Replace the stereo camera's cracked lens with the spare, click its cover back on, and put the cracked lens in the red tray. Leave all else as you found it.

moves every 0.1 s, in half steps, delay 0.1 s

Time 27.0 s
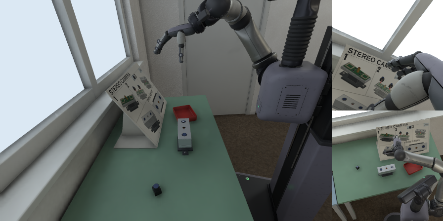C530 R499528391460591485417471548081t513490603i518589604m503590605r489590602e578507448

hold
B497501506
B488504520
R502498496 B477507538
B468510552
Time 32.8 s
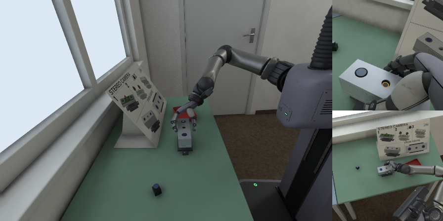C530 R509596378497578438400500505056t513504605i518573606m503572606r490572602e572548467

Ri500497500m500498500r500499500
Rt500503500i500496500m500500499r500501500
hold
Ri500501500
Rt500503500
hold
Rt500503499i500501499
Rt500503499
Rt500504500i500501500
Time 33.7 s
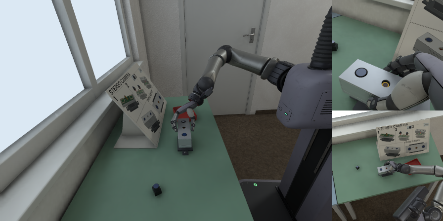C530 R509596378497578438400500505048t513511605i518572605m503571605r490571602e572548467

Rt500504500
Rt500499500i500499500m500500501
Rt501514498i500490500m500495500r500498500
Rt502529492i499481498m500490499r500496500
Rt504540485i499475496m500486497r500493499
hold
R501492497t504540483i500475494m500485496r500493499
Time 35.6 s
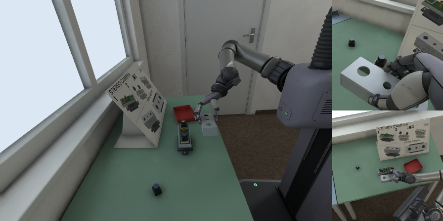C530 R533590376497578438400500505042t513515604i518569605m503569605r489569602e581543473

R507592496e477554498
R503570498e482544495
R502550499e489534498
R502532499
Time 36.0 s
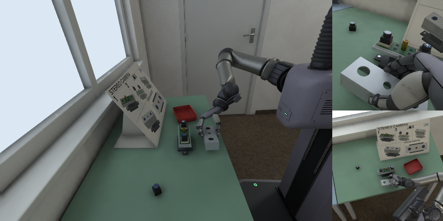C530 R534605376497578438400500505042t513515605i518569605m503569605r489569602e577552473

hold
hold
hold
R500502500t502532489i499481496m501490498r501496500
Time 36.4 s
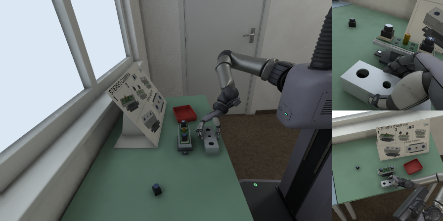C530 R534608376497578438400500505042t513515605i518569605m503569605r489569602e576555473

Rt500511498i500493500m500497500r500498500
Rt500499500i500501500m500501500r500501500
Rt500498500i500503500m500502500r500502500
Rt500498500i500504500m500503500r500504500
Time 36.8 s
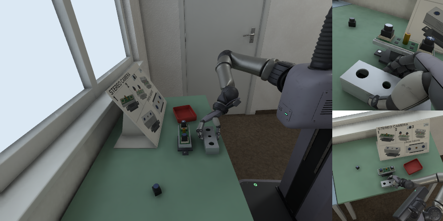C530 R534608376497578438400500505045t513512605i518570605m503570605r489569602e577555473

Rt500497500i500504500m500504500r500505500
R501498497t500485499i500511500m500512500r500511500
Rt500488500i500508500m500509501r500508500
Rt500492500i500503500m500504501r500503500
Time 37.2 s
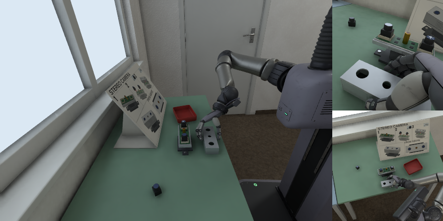C530 R534609376497578438400500505066t513501604i518580606m503580605r489579602e577555473

Rt500499500i500497500m500498500
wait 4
R501496497
R499474498
R499444498
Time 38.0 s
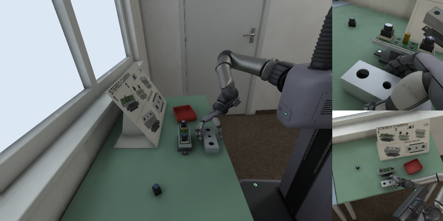C530 R534608376497578438400500505065t513501604i518577606m503578605r489578602e577555473

R500414500
R495396503497500499500e532442508
R476400521e539454515
R453416541
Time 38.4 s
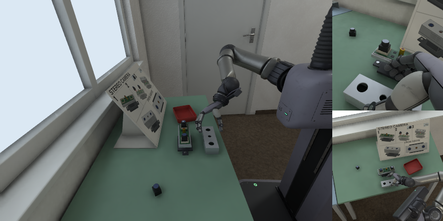C530 R533594377497578437400500505065t513501604i518577606m503578605r489578602e582545474

R432446560497500499500
R419474570
R416492573497500502500
R421498569
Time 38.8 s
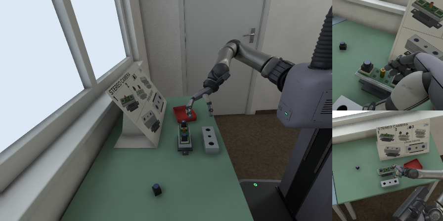C530 R524585386498577436400501505065t513501604i518577606m503578605r489578602e586543477

R437500556498500501500
R453500541
R474500522
hold
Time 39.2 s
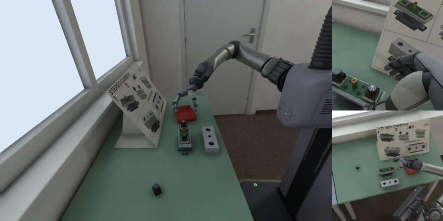C530 R512585396497576435400500505065t513501604i518577606m503578605r489578602e588545478

hold
hold
hold
Rt500499500i499502500m500495499r500499500
Rt500496500i498506500m500478492r500486498
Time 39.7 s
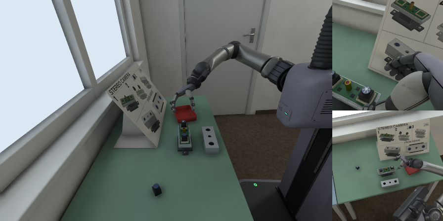C530 R510585398497576435400500505065t513500604i518577606m503578605r489578602e587545478

Rt500492500i496509499m501466478r501463483
Rt500490499i496509498m502466466r502459466
Rm502479466r502471458
Ri498503499r502489472
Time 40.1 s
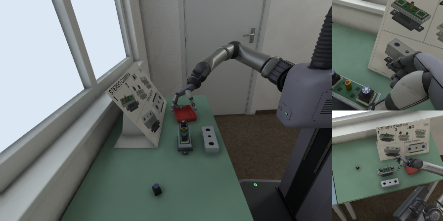C530 R510585398497576435400500505060t513491604i514588604m505539573r491535571e587545478

hold
Rm500500497r500500495
Rr500500496
R499502496t500503501i500491502m500500499
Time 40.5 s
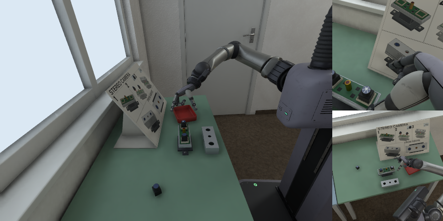C530 R510585398497576435400500505061t513490603i513589604m505537563r492534558e587545478

R499516481t500511501i500488501
R498534465i500485501
R498548458t500513500i500488500
R497550463t500510500i500488500e468522485
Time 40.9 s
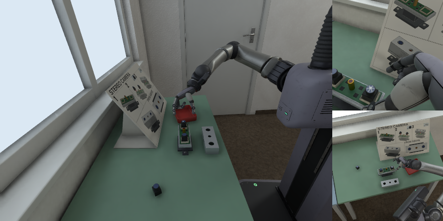C530 R510589394497576435400500505044t513500605i513575605m505537563r492533555e586545477

R499548477t500512500i500488500e478524493
R499540488498500501500t500513500i500495500
R501526494i500495500
Rt500508499i501490498m500500499r500500499
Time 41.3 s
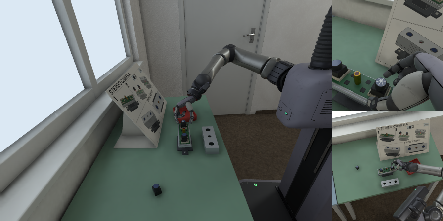C530 R509597391497576435400500505025t513513605i513564605m505536562r492533555e581549475

Rt500499500i500498500m501500500r500501500
Rt500505499i500494499m500500499
Rt499499500i499504501m500500501r500500501
Rt500503500i500498500
Rt500503501i500497501
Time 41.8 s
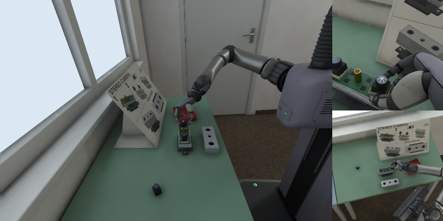C530 R509598390497576435400500505017t513518604i513559605m505536562r492534556e581550475

hold
Rt500504500i500496500
Rt500506500i500500499
hold
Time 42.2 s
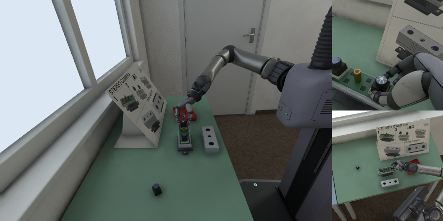C530 R509598390497576435400500505012t513522605i513557606m505536563r492534556e581550475

Rt500505500
Rt500501499i500499500
Rt500510497i501488498m500500498r500500498
Rt502520492i503478493m500500497
Rt503526489i505473489r500500497
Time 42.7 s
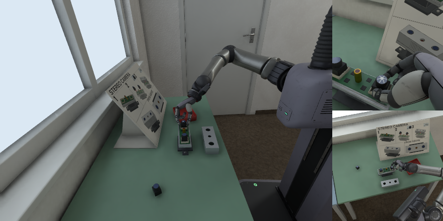C530 R509598390497576435400500505008t513526604i513556605m505536562r492534555e581550475

R502488499m500500497
R502476499t503526489i505474489m500500497r500500498
R502456499500502500500r500500498
R504444502500506500500m500500497r500500498
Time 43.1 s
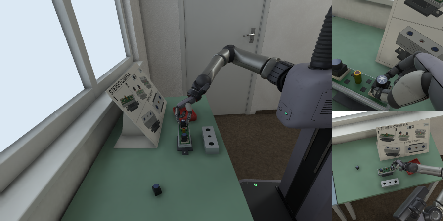C530 R509595391497576435400500505007t513527604i512555605m505537558r492534552e581548475

R507442524500512500500r500500498
R509452554500518500500
R514486587500520500500m500500498r500500498
R518520606500520500500
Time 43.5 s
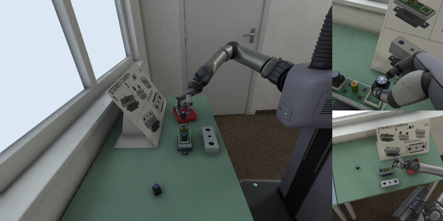C530 R510586396492576435401500513007t513527604i513555605m505537556r492534550e588546479

R519544615502518499500
R517550616502518499500m500501498r500501498
R516548612502516499500
R517544602500514500500
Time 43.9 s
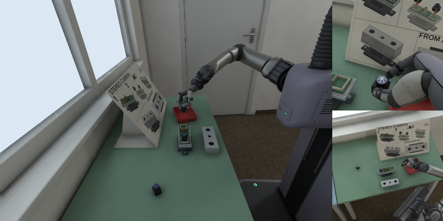C530 R513592414485576436403500523007t513527604i513555605m506537554r492534549e599552486

R514536582501512502500
R510526558500510500500r499501499
R505516533
R502506513502502499500
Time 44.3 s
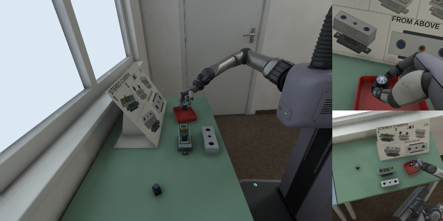C530 R515599431480576438405500531007t513527604i513555605m506538553r491535547e611559490

hold
hold
hold
hold
R501516497
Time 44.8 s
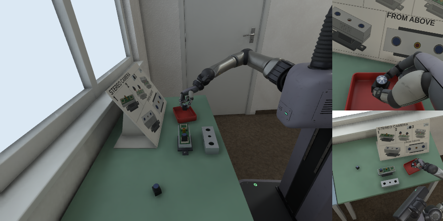C530 R515600432480576438405500531007t513527604i513555605m506538553r491536547e611559490

R499534496
R498546497
R498546497
R499536498
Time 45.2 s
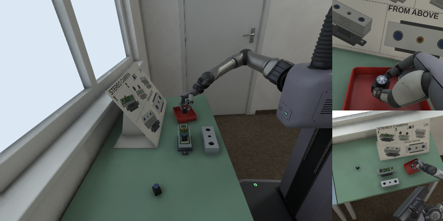C530 R515606431480576438405500531007t513527604i513555605m506538553r491536547e610559490

R501528497
R502516499
hold
hold
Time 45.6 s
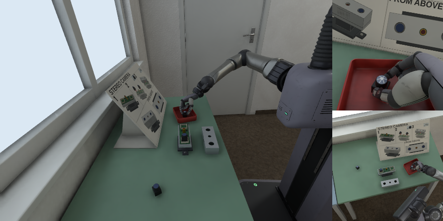C530 R515610431480576438405500531007t513527604i513555605m506538553r491536547e608560489

hold
Rt502520492i504480492
Rt500507498i501493498
Rt500499500i500501500
Rt500498500i498502500
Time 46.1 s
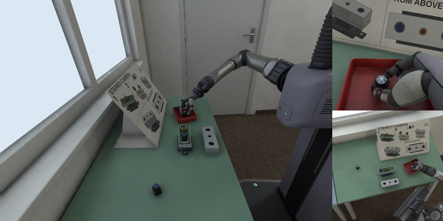C530 R515611432480576438405500531008t513527604i514556605m506538553r491536547e609560489

Rt500497500i499503500
Rt500496500i500503500
Rt500491500i500507500m500499504r500499504
Ri500504500m500498506r501498505
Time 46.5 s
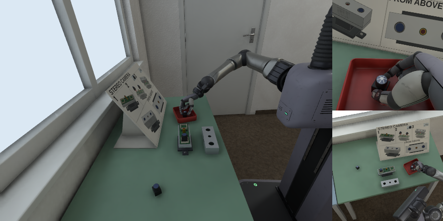C530 R515610432480576438405500531014t513523604i512560605m506538553r491536547e609560489

Rt500495500i500502500m500499507r501498506
Rm500500505r500499505
Rm500501504r500500504
hold
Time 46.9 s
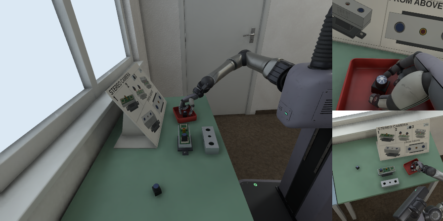C530 R515610432480576438405500531021t513516604i512563605m506536560r492533553e608560489

R501494497e504510502
R499470498e508504502
R499438498500498500500
R498404494498496501500
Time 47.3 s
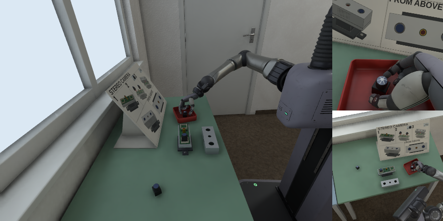C530 R515609431480576438405500531021t513516604i512563605m506537562r492534555e609561489

R497386485498494501500
R487396456500492500500
R475418423500492500500
R464454392500492500500
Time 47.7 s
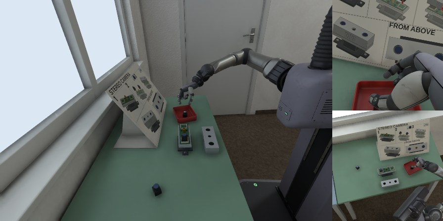C530 R514590427482576437404500527021t513516604i512563605m506537562r492534555e606555488

R460478378500492500500
R458494372500492500500
R458498372498494501500
R459500369498494501500e400474429
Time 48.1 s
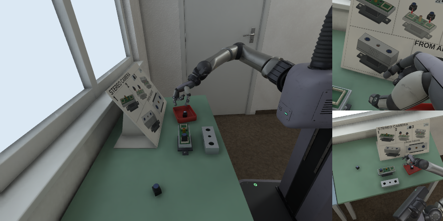C530 R507586407485576436403500523021t513516604i512563605m506537562r492534555e589545479

R460500371498494501500e405482422
R460500371498492501500e410486416
R460500371e416490409
R460500371501494502500e421496403
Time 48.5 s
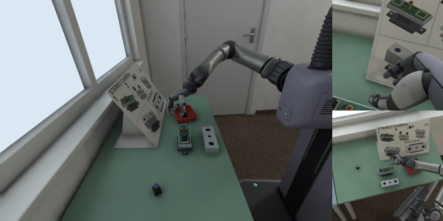C530 R500586387488575435402500519021t513516604i512563605m506537562r492534555e576543469

R460498371501494502500e429498396
R460498371500492500500
R460498371498492501500
R460500371498494501500
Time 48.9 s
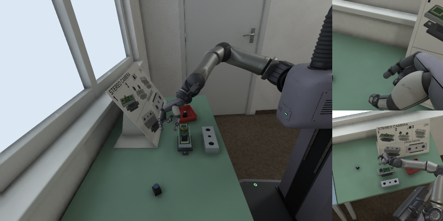C530 R492586362491575435401500514021t513516604i512563605m506537562r492534555e561542446

R460506375499494503500
R464526387498494501500
R470550407498492501500
R479564439
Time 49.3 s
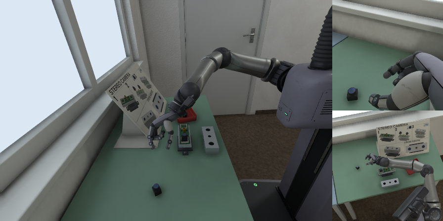C530 R486588343493575434401500511021t513516604i512563605m506537562r492534555e556545430

R489562469499496503500
R496542491
R500520500501498502500
hold
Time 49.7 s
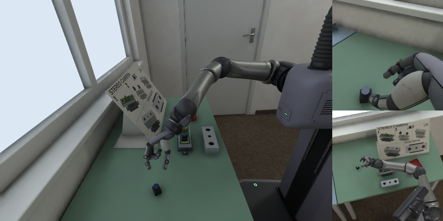C530 R483599335495575434400500508021t513516604i512563605m506537562r492534555e553552422

hold
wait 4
R501498502
hold
hold
